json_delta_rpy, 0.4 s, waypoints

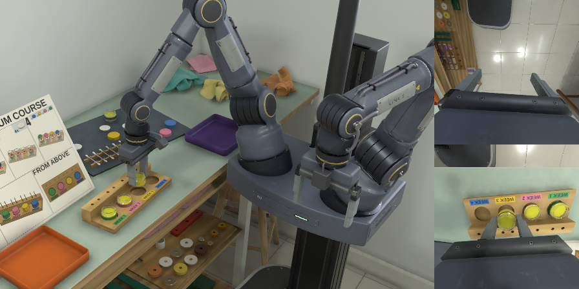R 374 -365 70, 0 -1 -100, 99 16 0, 41. L 396 204 264, 0 0 -100, 0 100 0, 110. Base. Camera 1292 570 977, -69 -50 -52, -61 79 5

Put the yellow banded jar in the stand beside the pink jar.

{"right": {"position": {"x": 0.0, "y": 0.0, "z": -30.0}, "rotation": {"roll": 0.1, "pitch": 0.1, "yaw": 0.1}, "grip": 0.28}, "left": {"position": {"x": 0.4, "y": -0.1, "z": -0.2}}, "base": {"forward": 0.1, "left": 0.1, "turn_left": 0.0}}
